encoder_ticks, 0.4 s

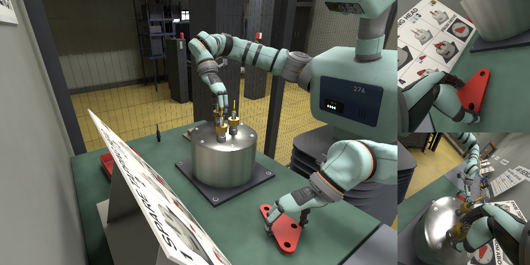R joints 108 76 -78 102 147 -73 -18, 518 -153 185, 1 -2 -100, 12 99 -2, 36, tips 13 15 104, 18 64 105, 3 64 106. L joints 90 73 -84 122 67 -61 83, 527 160 17, -1 -3 -100, -94 34 0, 64, tips 13 -3 105, 18 -79 105, 4 -79 106. Torso joints 144. Base. Camera 848 386 429, -39 -81 -44, -89 45 -3
3277,2918,1165,3214,3720,1221,1846,36,13,15,104,18,64,105,3,64,106,3070,2879,1092,3441,2812,1358,2993,64,13,-3,105,18,-79,105,4,-79,106,144,0,0,2048

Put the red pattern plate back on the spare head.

3146,2762,1379,3030,3918,809,1685,25,13,21,104,18,60,105,3,58,105,3071,2880,1092,3443,2812,1358,2994,48,15,-36,100,17,-57,105,3,-68,105,144,0,0,2048
